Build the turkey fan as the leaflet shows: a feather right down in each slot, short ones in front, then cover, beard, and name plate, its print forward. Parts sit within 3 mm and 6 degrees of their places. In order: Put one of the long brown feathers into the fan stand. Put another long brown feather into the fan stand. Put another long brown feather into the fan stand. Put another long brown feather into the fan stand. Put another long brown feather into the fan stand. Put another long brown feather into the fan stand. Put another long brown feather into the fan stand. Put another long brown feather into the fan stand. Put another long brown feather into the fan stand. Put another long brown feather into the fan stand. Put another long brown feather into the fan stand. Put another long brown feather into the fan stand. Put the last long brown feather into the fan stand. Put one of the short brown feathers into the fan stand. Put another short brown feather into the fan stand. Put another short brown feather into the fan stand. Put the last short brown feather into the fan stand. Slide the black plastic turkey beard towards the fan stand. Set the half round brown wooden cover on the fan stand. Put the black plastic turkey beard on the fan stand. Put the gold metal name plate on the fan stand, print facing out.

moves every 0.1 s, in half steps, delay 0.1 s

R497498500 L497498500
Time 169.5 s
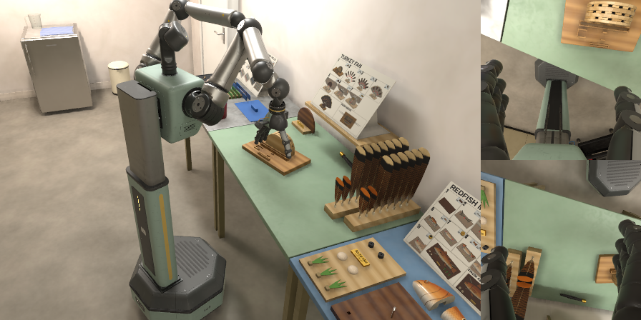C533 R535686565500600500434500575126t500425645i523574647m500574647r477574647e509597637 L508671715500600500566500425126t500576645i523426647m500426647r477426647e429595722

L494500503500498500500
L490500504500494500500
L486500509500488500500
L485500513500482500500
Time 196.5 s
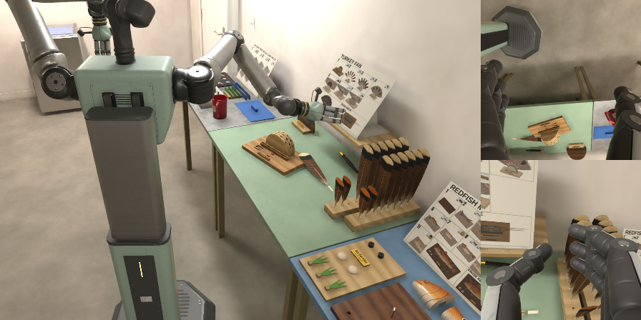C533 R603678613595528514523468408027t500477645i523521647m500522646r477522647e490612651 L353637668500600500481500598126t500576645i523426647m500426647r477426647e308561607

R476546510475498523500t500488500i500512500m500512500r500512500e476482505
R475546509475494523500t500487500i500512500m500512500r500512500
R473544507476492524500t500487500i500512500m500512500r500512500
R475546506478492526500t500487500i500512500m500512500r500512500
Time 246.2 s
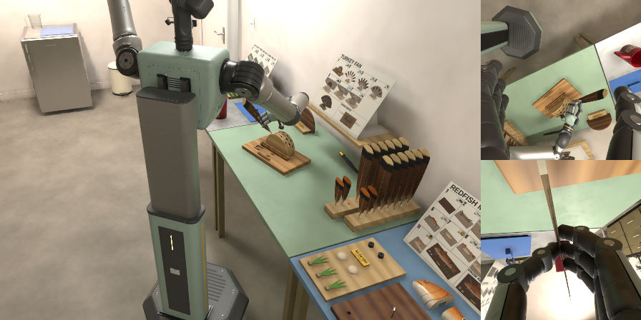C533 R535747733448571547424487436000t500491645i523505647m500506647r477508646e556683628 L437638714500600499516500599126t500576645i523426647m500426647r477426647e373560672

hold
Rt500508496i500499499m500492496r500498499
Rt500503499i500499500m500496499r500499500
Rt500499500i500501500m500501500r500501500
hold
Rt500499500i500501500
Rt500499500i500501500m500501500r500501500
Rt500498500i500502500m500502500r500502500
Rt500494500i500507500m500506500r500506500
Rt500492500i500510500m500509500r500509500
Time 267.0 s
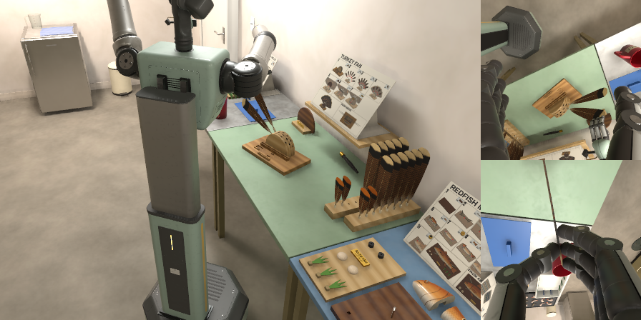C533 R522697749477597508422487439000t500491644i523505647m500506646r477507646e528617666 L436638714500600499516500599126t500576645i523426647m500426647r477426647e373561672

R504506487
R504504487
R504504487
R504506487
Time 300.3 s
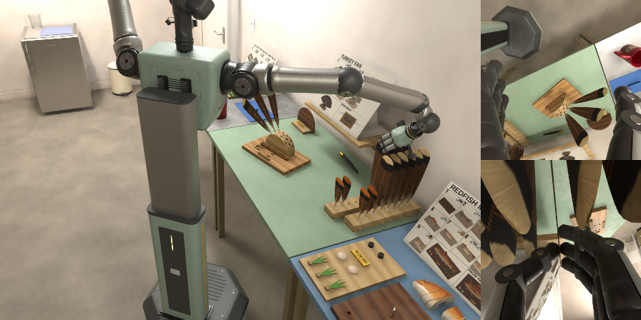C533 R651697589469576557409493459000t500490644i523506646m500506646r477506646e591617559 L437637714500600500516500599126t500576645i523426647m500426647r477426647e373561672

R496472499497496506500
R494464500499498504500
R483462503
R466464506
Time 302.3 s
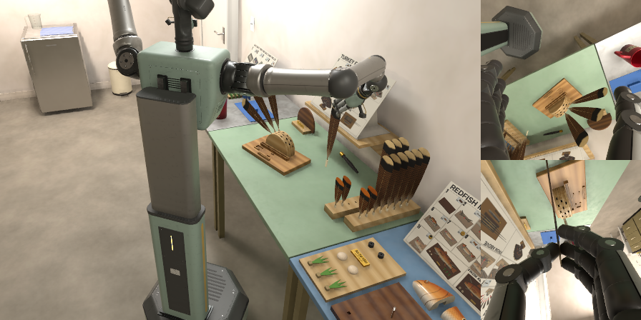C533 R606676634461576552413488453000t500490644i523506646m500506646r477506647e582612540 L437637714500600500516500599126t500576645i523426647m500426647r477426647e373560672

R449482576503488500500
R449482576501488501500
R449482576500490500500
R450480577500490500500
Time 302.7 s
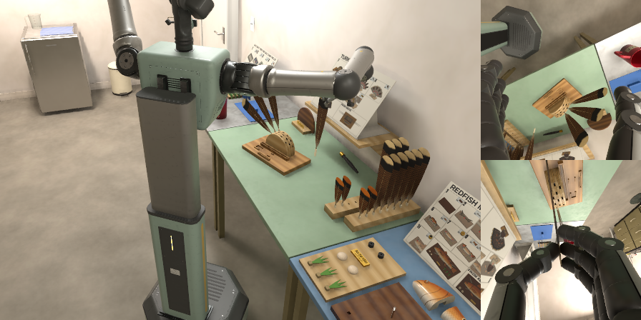C533 R597673648457575550417488446000t500490644i523506646m500506646r477506647e587616548 L437637714500600500516500599126t500576645i523426647m500426647r477426647e373560672

R450478577500488500500
R449480576500488500500
R446482576500488500500e518538590
R449482573500490500500e514520586
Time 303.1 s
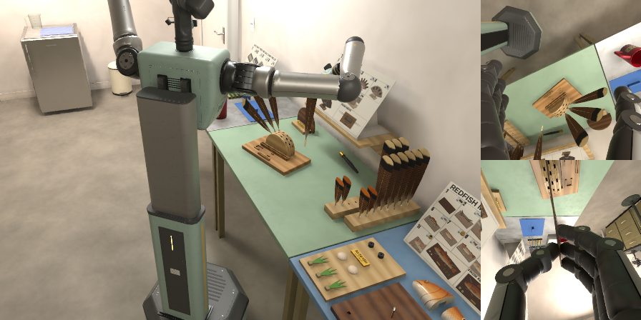C533 R585669668452576545422488438000t500490644i523506646m500506646r477506647e593627569 L437637714500600500516500599126t500576645i523426647m500426647r477426647e373560672

R450480574501490499500e510504585
R453484566500490500500e503496578
R453490560500494500500e502490564
R458496552501496499500
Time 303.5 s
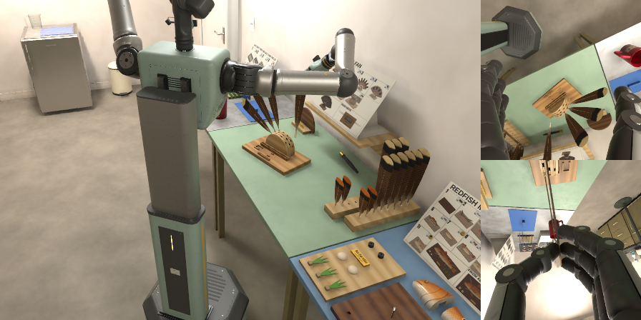C533 R575666683449576541427488433000t500490644i523506646m500506646r477506647e594627585 L437638714500600500516500599126t500576645i523426647m500426647r477426647e373560672

R465500542e499490538
R469502534
R468502533e495488528
R469504529
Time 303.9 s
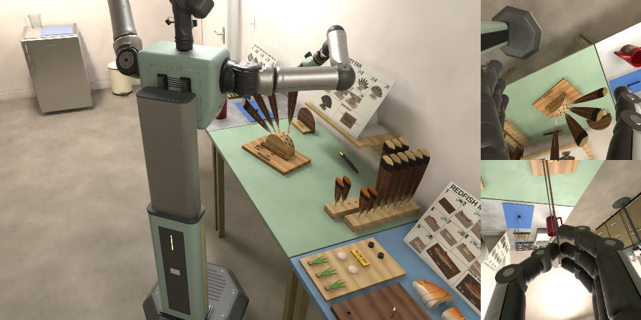C533 R569666692449576541428488432000t500490644i523506646m500506646r477506647e594626590 L437637714500600500516500599126t500576645i523426647m500426647r477426647e373560672

R472502526e496492524
R478504520
R485500516
R490498507
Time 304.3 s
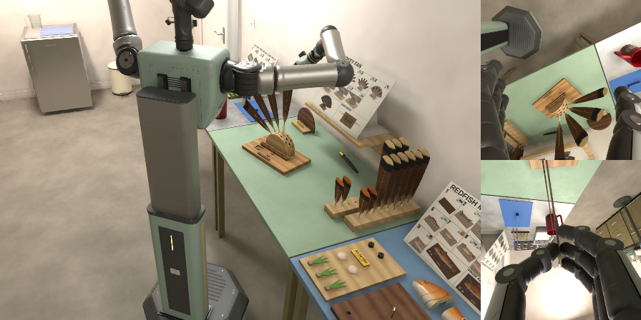C533 R564667698449576541428488432000t500490644i523506646m500506646r477506647e594624595 L437637714500600500516500599126t500576645i523426647m500426647r477426647e373560672

hold
hold
hold
hold
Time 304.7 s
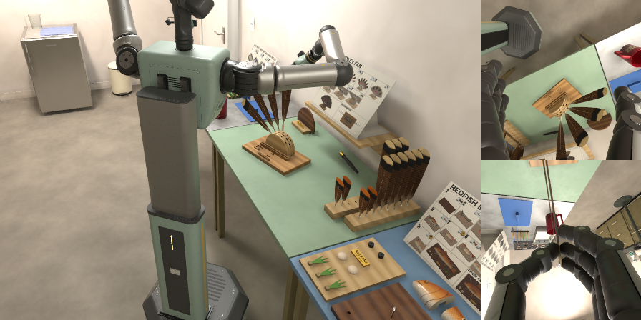C533 R563667699449576541428488432000t500490644i523506646m500506646r477506647e593624596 L437637714500600500516500599126t500576645i523426647m500426647r477426647e373560672

hold
R497500497
hold
hold
R499500499
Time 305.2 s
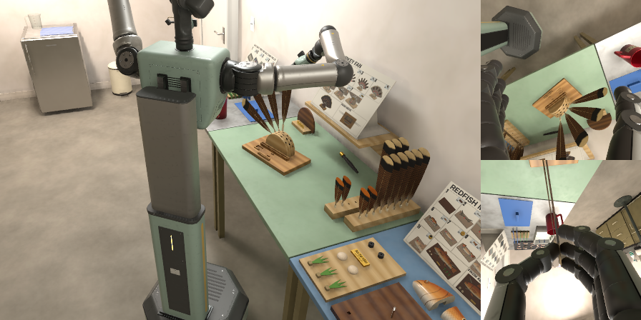C533 R563667699449576541428488432000t500490644i523506646m500506646r477506647e593624596 L437637714500600500516500599126t500576645i523426647m500426647r477426647e373560672

R500502497
R497504497500500497500
R497504497
R496502499500500497500
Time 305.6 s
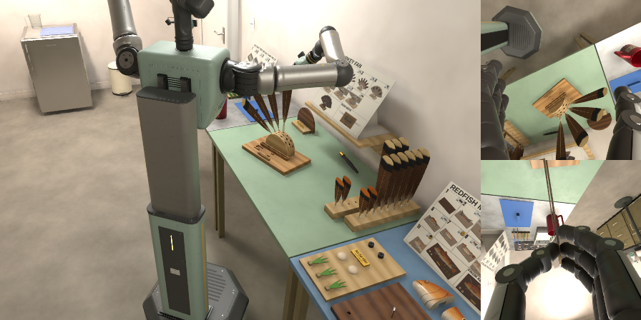C533 R563669699450576541428489432000t500490644i523506646m500506646r477506647e593624595 L437637714500600500516500599126t500576645i523426647m500426647r477426647e373560672

hold
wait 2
R499498499
R497500500
R496504501
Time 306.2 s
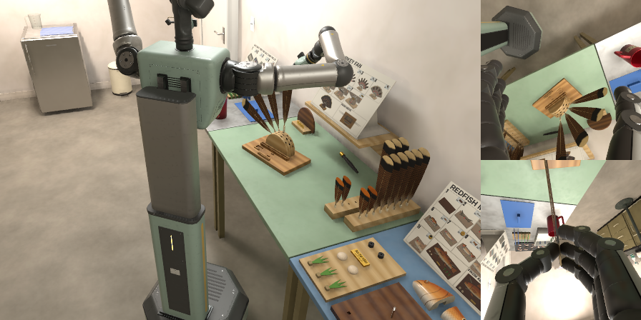C533 R563669699451577541428490432000t500490644i523506646m500506646r477506647e593624596 L437637714500600500516500599126t500576645i523426647m500426647r477426647e373560672

R497506500
R499506499
R497506497
R497506497
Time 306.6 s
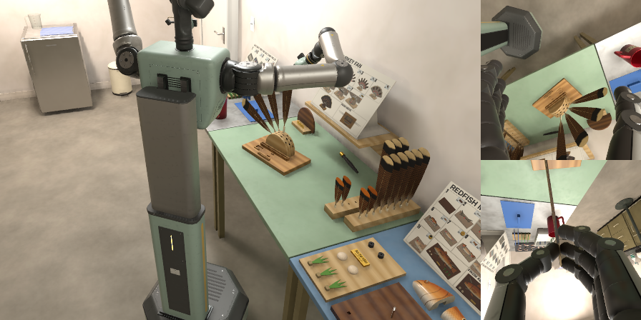C533 R563670700450577541428490432000t500490644i523506646m500506646r477506647e593625596 L437637714500600500516500599126t500576645i523426647m500426647r477426647e373560672

R497506497
R496508499
R496508499
R496506499
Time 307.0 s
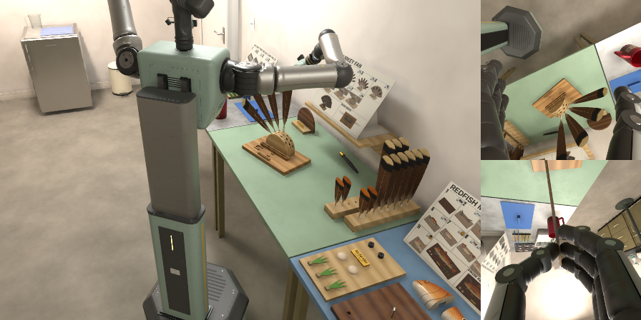C533 R563672699450577541428490432000t500490644i523506646m500506646r477506647e594625596 L437637714500600500516500599126t500576645i523426647m500426647r477426647e373560672

R497506497
R497506497
R497506497
R496506499
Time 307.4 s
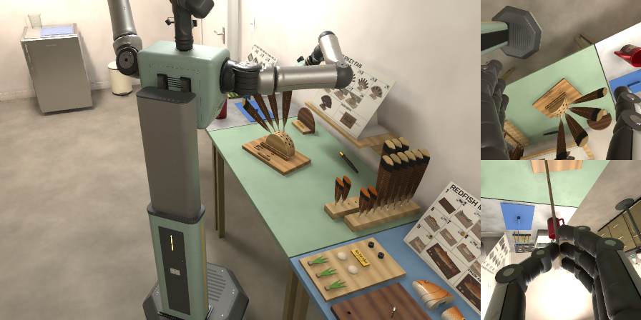C533 R563674699451577541428490432000t500490644i523506646m500506646r477506647e594626595 L437637714500600500516500599126t500576645i523426647m500426647r477426647e373560672

R496508499
R496508499
R497506497
R497506497
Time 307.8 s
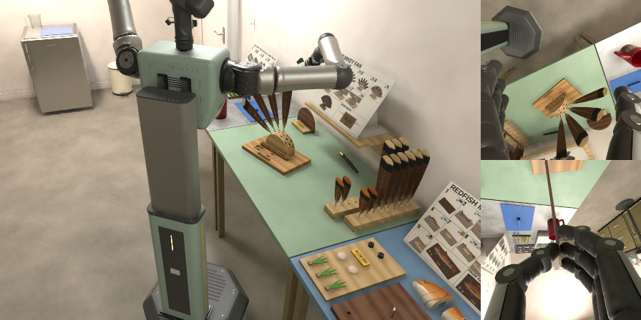C533 R563676700451577541428490432000t500490644i523506646m500506646r477506647e594627595 L437637714500600500516500599126t500576645i523426647m500426647r477426647e373560672

R497506497
R497506497
R496498499
hold
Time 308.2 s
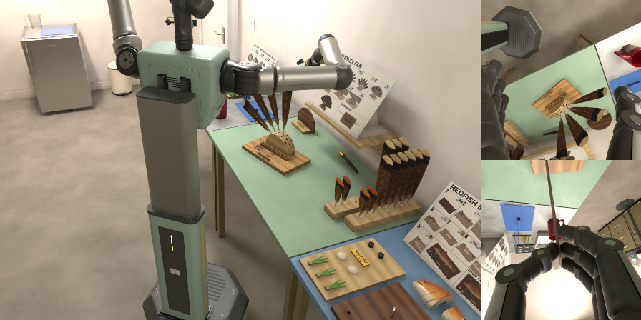C533 R563677699451576541428490432000t500491644i523506646m500506646r477506647e594627595 L437637714500600500516500599126t500576645i523426647m500426647r477426647e373560672

R497498500
hold
hold
hold
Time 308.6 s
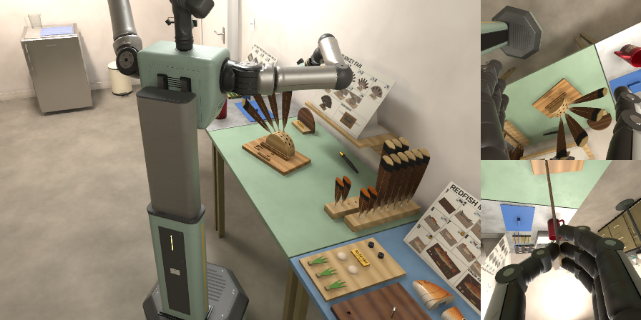C533 R563677700451577541428490432000t500491644i523506646m500506646r477506647e594627595 L437638714500600499516501599126t500576645i523426647m500426647r477426647e373560672

Rt500504499i500497499r500497499
Rt500501500i500499500m500499500r500499500
Rt500499500i500501500m500501500r500501500
hold
Ri500501500m500501500r500501500
Rt500499500i500501500m500501500r500501500
